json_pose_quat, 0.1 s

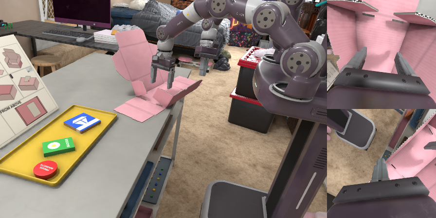R 372 -130 908, -5 30 -95, 77 62 16, 0. L 541 -14 867, 0 0 -100, 95 -30 0, 80. Base. Camera 287 980 1283, 20 -86 -47, -96 -27 10
{"right": {"position": [0.372, -0.130, 0.908], "rotation": [0.088, -0.416, -0.896, -0.129], "gripper": 0.000}, "left": {"position": [0.541, -0.014, 0.867], "rotation": [0.002, -0.808, -0.590, -0.001], "gripper": 0.080}, "base": [0.000, 0.000, 0.000]}

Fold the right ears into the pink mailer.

{"right": {"position": [0.362, -0.137, 0.904], "rotation": [0.077, -0.359, -0.917, -0.155]}, "left": {"position": [0.540, -0.014, 0.835], "rotation": [0.000, -0.807, -0.590, -0.002]}}
